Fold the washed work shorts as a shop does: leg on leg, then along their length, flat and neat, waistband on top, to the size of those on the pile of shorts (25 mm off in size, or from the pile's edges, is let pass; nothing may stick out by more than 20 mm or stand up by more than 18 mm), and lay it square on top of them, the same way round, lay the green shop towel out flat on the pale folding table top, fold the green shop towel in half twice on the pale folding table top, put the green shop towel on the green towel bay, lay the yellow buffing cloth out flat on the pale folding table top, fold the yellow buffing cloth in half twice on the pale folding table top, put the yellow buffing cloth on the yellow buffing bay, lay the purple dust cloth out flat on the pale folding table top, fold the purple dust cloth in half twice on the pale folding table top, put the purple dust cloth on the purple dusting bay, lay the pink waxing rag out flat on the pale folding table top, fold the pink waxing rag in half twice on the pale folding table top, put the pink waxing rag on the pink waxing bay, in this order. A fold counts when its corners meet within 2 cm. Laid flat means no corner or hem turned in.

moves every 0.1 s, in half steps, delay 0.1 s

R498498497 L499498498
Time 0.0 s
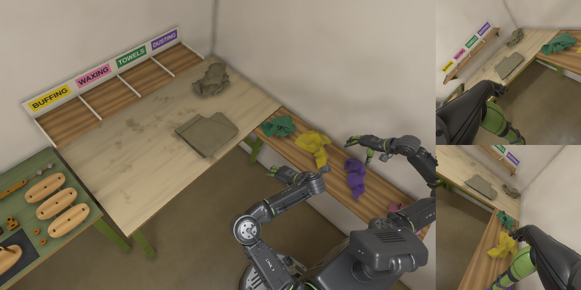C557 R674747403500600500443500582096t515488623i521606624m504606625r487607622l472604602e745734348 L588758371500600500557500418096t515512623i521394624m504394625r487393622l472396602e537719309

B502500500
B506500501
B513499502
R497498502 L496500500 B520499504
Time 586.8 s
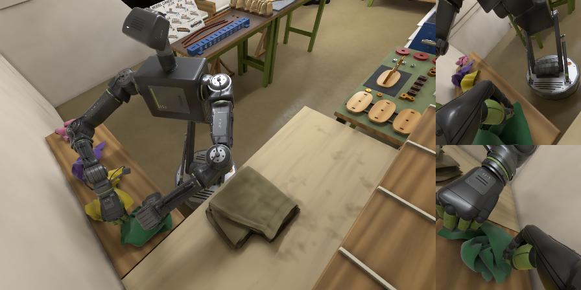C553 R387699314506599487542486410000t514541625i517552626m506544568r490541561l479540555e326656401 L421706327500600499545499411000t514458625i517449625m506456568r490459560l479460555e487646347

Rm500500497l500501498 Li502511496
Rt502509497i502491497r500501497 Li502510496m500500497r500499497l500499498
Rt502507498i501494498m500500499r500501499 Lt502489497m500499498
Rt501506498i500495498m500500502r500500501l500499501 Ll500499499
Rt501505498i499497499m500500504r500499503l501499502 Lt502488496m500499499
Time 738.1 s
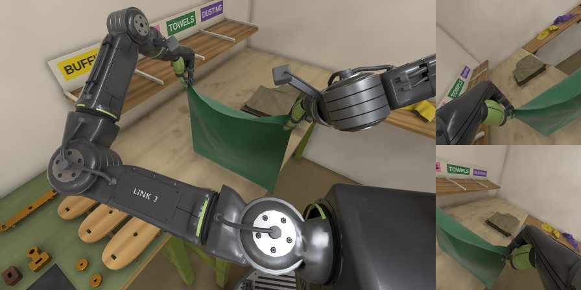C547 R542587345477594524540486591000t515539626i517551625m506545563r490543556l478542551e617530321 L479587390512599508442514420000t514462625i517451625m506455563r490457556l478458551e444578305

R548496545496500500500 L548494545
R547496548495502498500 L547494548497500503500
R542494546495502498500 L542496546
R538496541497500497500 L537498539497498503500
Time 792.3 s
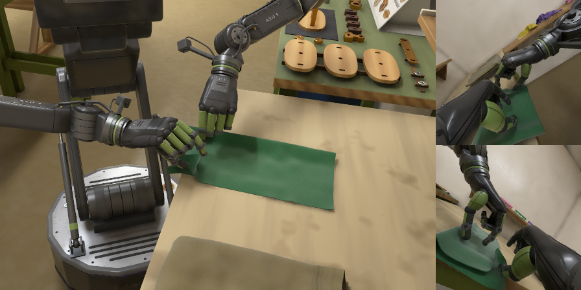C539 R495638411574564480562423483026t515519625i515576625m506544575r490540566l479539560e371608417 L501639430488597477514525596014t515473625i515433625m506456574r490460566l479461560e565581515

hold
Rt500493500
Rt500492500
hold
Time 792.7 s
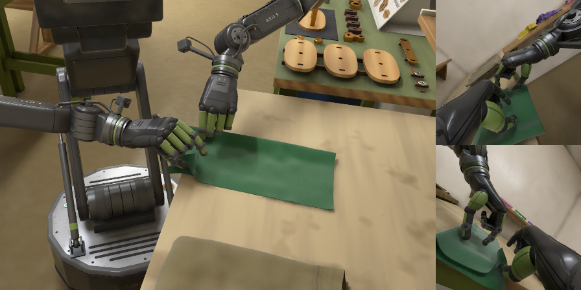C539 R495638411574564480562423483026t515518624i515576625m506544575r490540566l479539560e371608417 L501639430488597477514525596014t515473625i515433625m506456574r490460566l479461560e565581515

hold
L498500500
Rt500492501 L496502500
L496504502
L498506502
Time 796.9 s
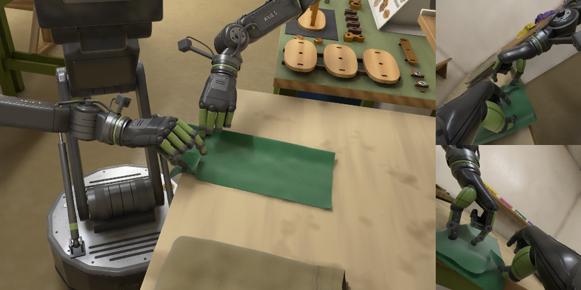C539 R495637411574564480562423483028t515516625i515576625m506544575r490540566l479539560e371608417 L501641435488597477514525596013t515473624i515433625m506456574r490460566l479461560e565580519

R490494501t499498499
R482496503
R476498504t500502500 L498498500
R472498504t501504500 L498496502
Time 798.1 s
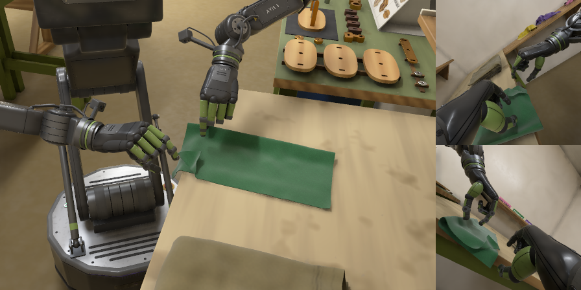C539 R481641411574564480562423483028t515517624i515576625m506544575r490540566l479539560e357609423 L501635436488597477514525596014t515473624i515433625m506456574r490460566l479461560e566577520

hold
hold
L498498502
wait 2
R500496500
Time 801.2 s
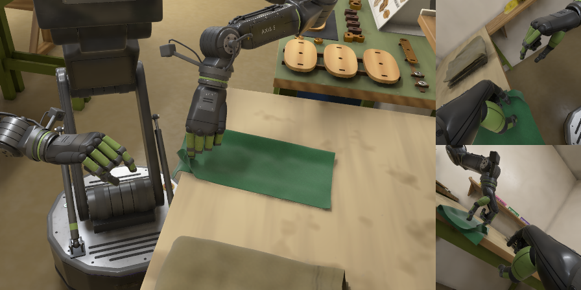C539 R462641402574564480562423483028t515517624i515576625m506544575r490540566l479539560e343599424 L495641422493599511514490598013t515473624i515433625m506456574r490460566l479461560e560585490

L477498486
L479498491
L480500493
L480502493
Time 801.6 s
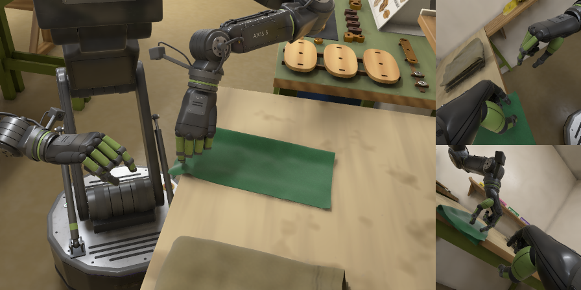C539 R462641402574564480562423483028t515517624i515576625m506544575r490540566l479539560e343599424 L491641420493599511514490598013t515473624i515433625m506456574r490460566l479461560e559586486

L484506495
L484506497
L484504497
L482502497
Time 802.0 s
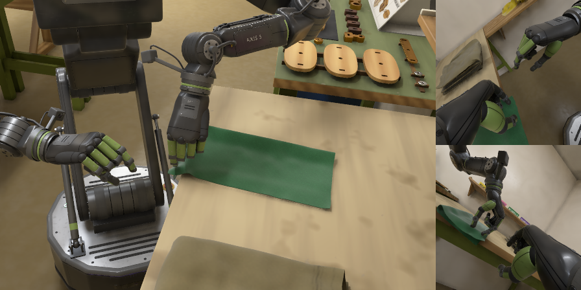C539 R462641402574564480562423483028t515517624i515576625m506544575r490540566l479539560e343599424 L487642418493599511514490598013t515473624i515433625m506456574r490460566l479461560e556588482

L478496495
L478492495
L482488495498498500500
L490484499498496500500
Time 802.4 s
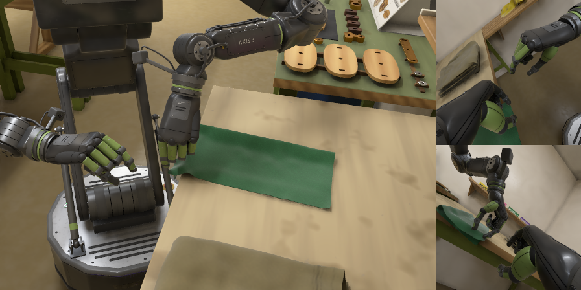C539 R462641402574564480562423483028t515517624i515576625m506544575r490540566l479539560e343599424 L483642417493599511514490598013t515473624i515433625m506456574r490460566l479461560e554590479

L497474512494492502500
L503466522490488501500
L510458527490486499500
L514454529492488499500
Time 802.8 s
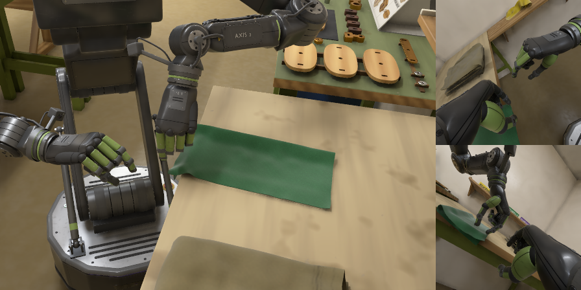C539 R462641402574564480562423483028t515517624i515576625m506544575r490540566l479539560e343599424 L482637418492599507508494599013t515473624i515433625m506456574r490460566l479461560e554589479

L512458527492490501500e517478517
L510466523
L507480513498496500500
hold
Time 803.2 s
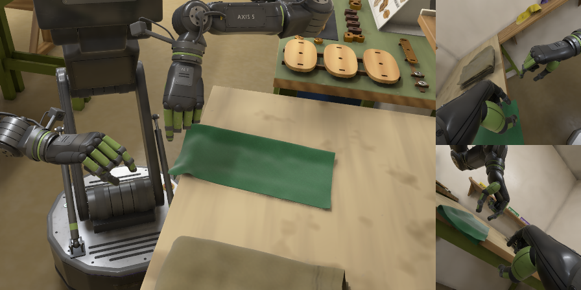C539 R462641402574564480562423483028t515517624i515576625m506544575r490540566l479539560e343599424 L485628423491600500501500600013t515473624i515433625m506456574r490460566l479461560e558586483

hold
hold
hold
hold
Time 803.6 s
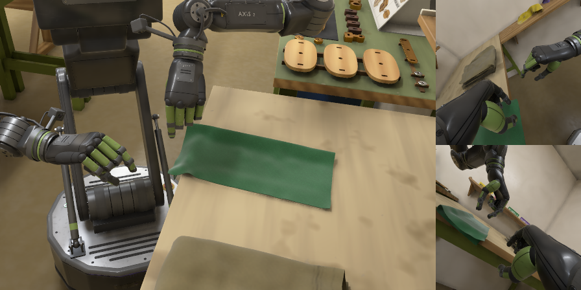C539 R462641402574564480562423483028t515517624i515576625m506544575r490540566l479539560e343599424 L485628424491600500500500600013t515473624i515433625m506456574r490460566l479461560e558585483

R500500502
hold
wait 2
R494494504502506500500t500498500i500503500 L504494500494498502500t500512500i500488500
R488490505506512500500 L506490496490496503500
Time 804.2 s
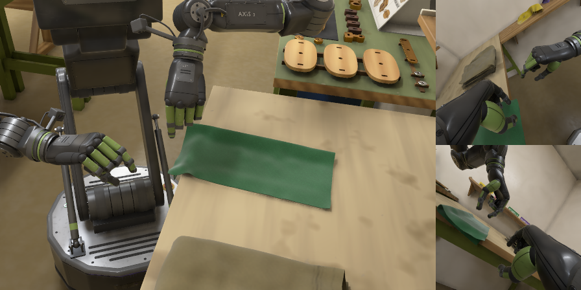C539 R462642402574564480562423483028t515517624i515576625m506544575r490540566l479539560e343599424 L485628424491600500500500600013t515473624i515433625m506456574r490460566l479461560e558585483

R480486507508518501500 L510490495483494507500
R476480506508522499500 L513490493479494509500
R474478504508526499500 L513492493475492508500
R474476504510528499500 L513492491473490510500
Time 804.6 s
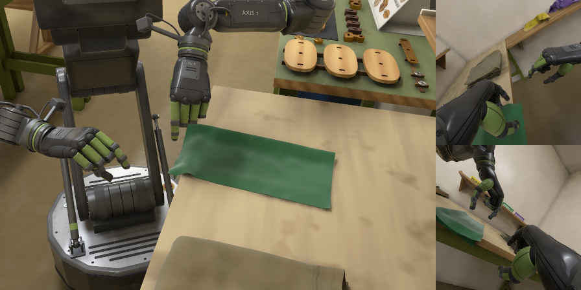C539 R457638402571565473558424470031t515515624i515579625m506544575r490540566l479539560e337602431 L487626421487598486495513599031t515485624i515421625m506456574r490460566l479461560e560587491

R474476504512530499500 L511494491473490510500
R478478504512530499500 L509494493473490510500
R482480505512528499500 L502498494473490510500
R483478507514528497500e502498498 L498500496471492508500
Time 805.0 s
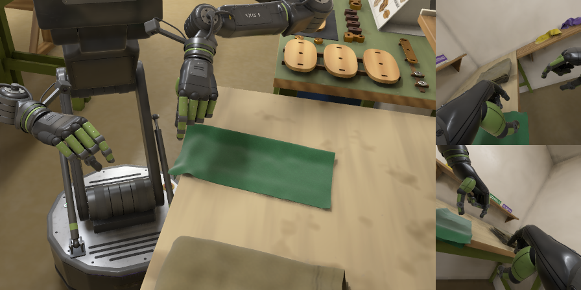C539 R452634403566567465550427453031t515515624i515579625m506544575r490540566l479539560e335600432 L489625419482593469487529595031t515485624i515421625m506456574r490460566l479461560e561590497

R486476505514528495500 L492504495471494508500
R488476503515528493500 L490506495472494506500
R490480503515524493500 L490508497474494506500
R494482502512522495500 L490508499476494506500
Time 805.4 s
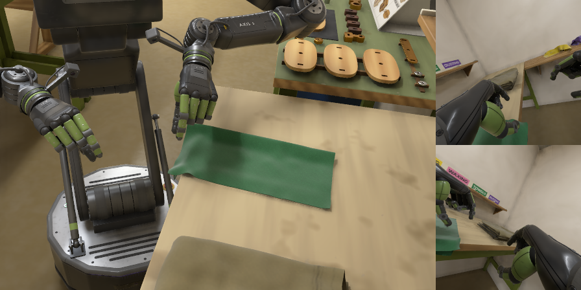C539 R448629403560569459534432435031t515515624i515579625m506544575r490540566l479539560e336602432 L487625416478582447480549585031t515485624i515421625m506456574r490460566l479461560e558598504

R496486502508518497500 L490508499482496505500
R496490502506514496500 L492506499486498503500
R498494500 L496502500
hold
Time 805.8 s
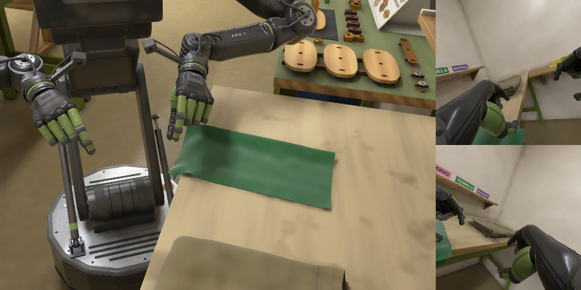C539 R447627403557570457524436427031t515515624i515579625m506544575r490540566l479539560e338604432 L486627416477574437476559577031t515485624i515421625m506456574r490460566l479461560e556603506

R500496500500500500500
hold
hold
hold
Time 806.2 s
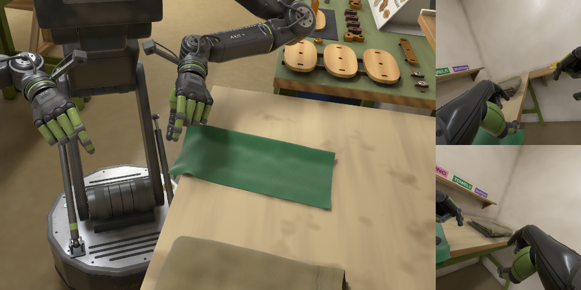C539 R447627403557570457524436427031t515515624i515579625m506544575r490540566l479539560e338604432 L486627416477574437476559577031t515485624i515421625m506456574r490460566l479461560e556603506

hold
hold
L500500500
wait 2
L500498502
hold
B500499502
B500496508
B501491517
B501486527
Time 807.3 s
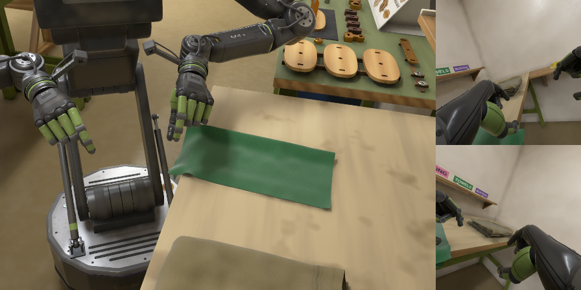C539 R448627403557570457524436427031t515515624i515579625m506544575r490540566l479539560e338604431 L486627416478574436475559577031t515485624i515421625m506456574r490460566l479461560e555603507

B501481536
B501477544
B502473552
B502471558
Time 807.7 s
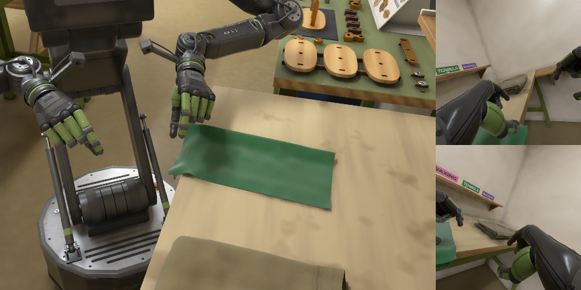C539 R451627402561570463532436430031t515515624i515579625m506544575r490540566l479539560e339604418 L488627419484574435467559574031t515485624i515421625m506456574r490460566l479461560e547603517

B503467565
B503464570
B504462576
B504461578
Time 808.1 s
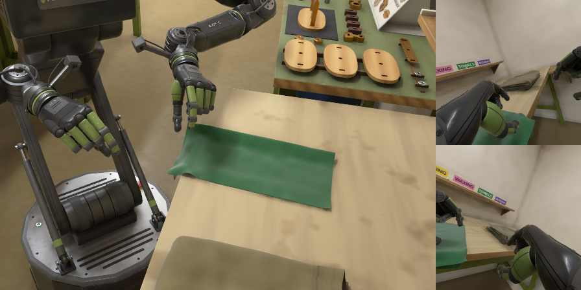C539 R458627402567570476545436437031t515515624i515579625m506544575r490540566l479539560e345604396 L491627425497574433454559566031t515485624i515421625m506456574r490460566l479461560e530603533

B504459580
B504458581
B504459581
B504459581
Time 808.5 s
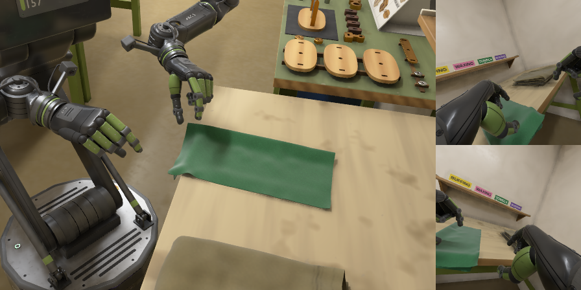C539 R466627403571570492558436450031t515515624i515579625m506544575r490540566l479539560e358604371 L493627434513574434439559553031t515485624i515421625m506456574r490460566l479461560e506603547

B504460579
B504462576
B503464572
B503466567
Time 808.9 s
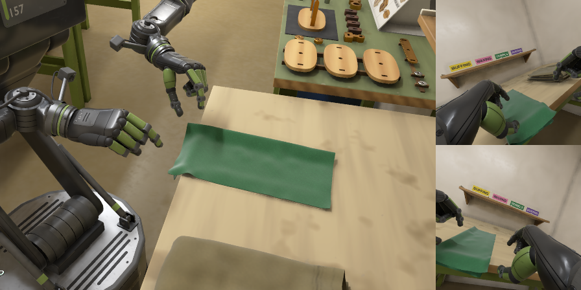C539 R474627406571570510568436465031t515515624i515579625m506544575r490540566l479539560e377604349 L493627442529574439428559538031t515485624i515421625m506456574r490460566l479461560e478603556

B503468561
B502472554
B501477546
B501481538
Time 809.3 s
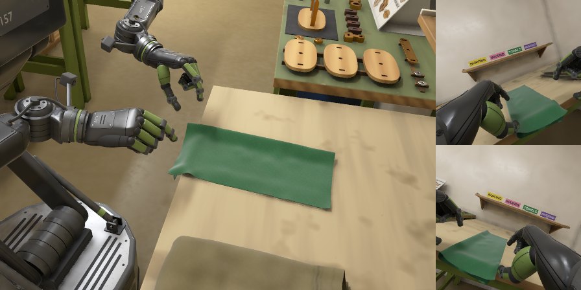C539 R480627409568570523574436478031t515515624i515579625m506544575r490540566l479539560e395604335 L491627448539574446423559524031t515485624i515421625m506456574r490460566l479461560e456603557

B501485529
B501489521
B500494512
hold
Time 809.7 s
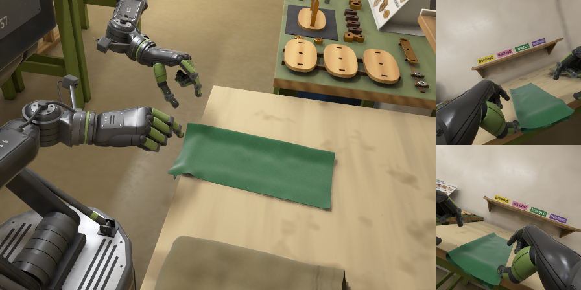C539 R483627412565570529575436485031t515515624i515579625m506544575r490540566l479539560e405604330 L490627451544574450421559516031t515485624i515421625m506456574r490460566l479461560e445603557

hold
hold
hold
hold
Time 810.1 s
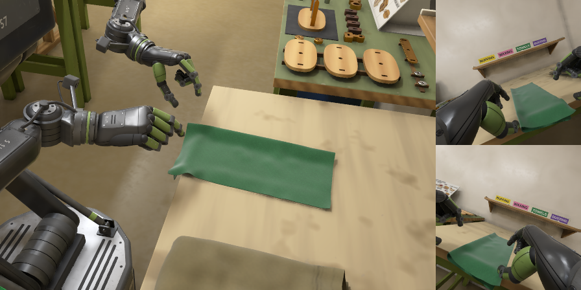C539 R483627412565570529576436486031t515515624i515579625m506544575r490540566l479539560e405604330 L490627452545574450421559516031t515485624i515421625m506456574r490460566l479461560e444603557

R497508508496502498500t500497500i500502500 L500502506500500498500
R497518518494506498500 L499506516500500496500
R496528526490508495500i500502500 L500510526498498494500
R496534530486510493500 L500514530499498492500
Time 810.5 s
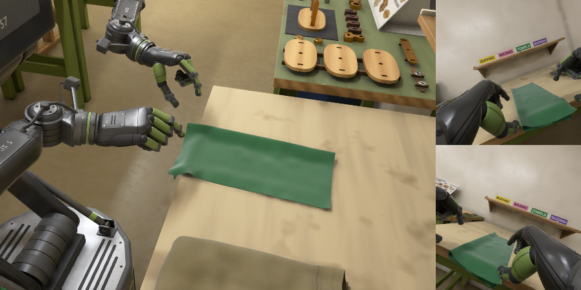C539 R483629414566570526575435486033t515513624i515580625m506544575r490540566l479539560e406607332 L490628453546573450421560516031t515485624i515421625m506456574r490460566l479461560e442602558

R496538532484512493500 L502518532499498490500
R498538532484514493500 L500520530497500490500
R500540530484514495500e516542555 L498524526497500490500
R502536528486512497500 L495526522499500492500
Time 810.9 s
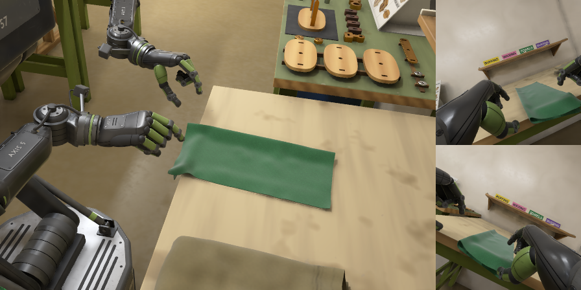C539 R482637420571569513570430487035t515512624i515581625m506544575r490540566l479539560e408618343 L491631460551569449425565514031t515485624i515421625m506456574r490460566l479461560e437601562

R506536528488510499500 L495528518499500492500
R508536527490510501500 L495528516499500492500
R513526519490510501500 L495524510499498492500
R515516509492510501500 L496520506498498494500
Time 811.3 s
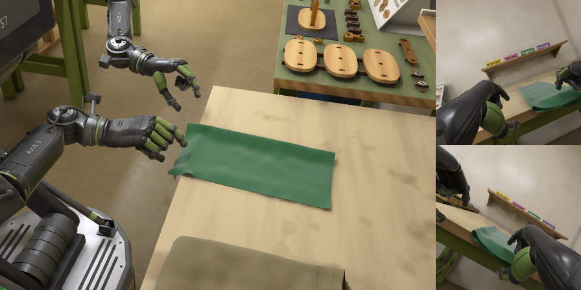C539 R484645425573569500568428488035t515512624i515581625m506544575r490540566l479539560e411625354 L490637464555565448430570513031t515485624i515421625m506456574r490460566l479461560e433601564

R524508502496506502500 L496514502500500496500
R530502496 L498510500500500496500
R536498494e522490501 L500506500500500496500
R534498494 L500504500
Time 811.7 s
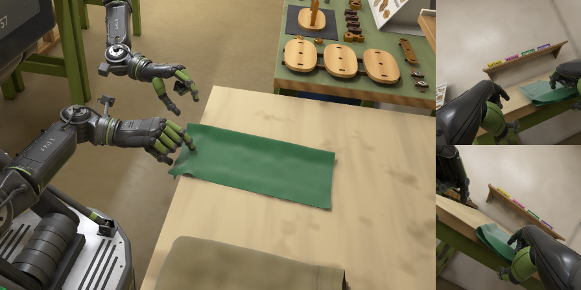C539 R489648426572569494568428488035t515512624i515581625m506544575r490540566l479539560e414627359 L490641465558563448432573512031t515485624i515421625m506456574r490460566l479461560e431603563

R526498494 L500504500500500498500
R517500493502498500500 L498506498
R507496490504494498500 L497506490500500498500
R499494486508492499500 L495506480
